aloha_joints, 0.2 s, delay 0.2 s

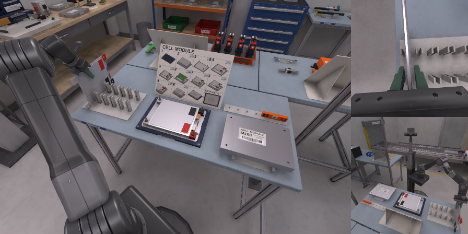R joints 17 60 43 -22 63 -122, 743 -345 159, 16 -39 -91, -92 -38 0, 21. Torso joints 485. Base. Head -50 48. Camera -116 -62 667, 43 -51 -74, -77 -64 0
[0.292, 1.043, 0.749, -0.378, 1.094, -2.123, 0.19, 0.485, 0.000, 0.000, 0.000, -0.871, 0.832]

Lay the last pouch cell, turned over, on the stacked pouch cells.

[0.292, 1.035, 0.735, -0.374, 1.114, -2.132, 0.00, 0.485, 0.000, 0.000, 0.000, -0.870, 0.832]
